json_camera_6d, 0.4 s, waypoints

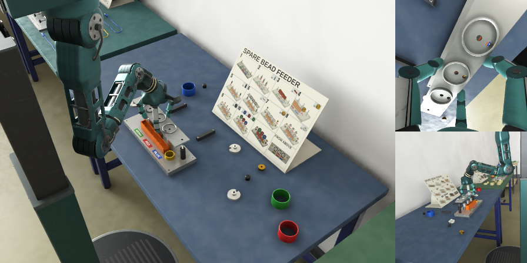R -147 -46 1453, 2 72 69, -82 41 -40, 82, tips 0 -45 155, 45 26 153, -45 26 153. Base. Camera 1078, -1 -73 -69
{"arm": {"position": [-0.147, -0.046, 1.453], "rotation": [0.567, 0.563, -0.601, -0.824, 0.406, -0.396], "gripper": 0.082, "thumb": [0.000, -0.045, 0.155], "index": [0.045, 0.026, 0.153], "middle": [-0.045, 0.026, 0.153]}, "base": [0.000, 0.000, 0.000]}

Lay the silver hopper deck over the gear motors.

{"arm": {"position": [-0.147, -0.038, 1.459], "rotation": [0.567, 0.564, -0.601, -0.823, 0.410, -0.393], "gripper": 0.067, "thumb": [0.000, -0.017, 0.148], "index": [0.030, 0.017, 0.151], "middle": [-0.029, 0.016, 0.151]}, "base": [0.000, 0.000, 0.000]}
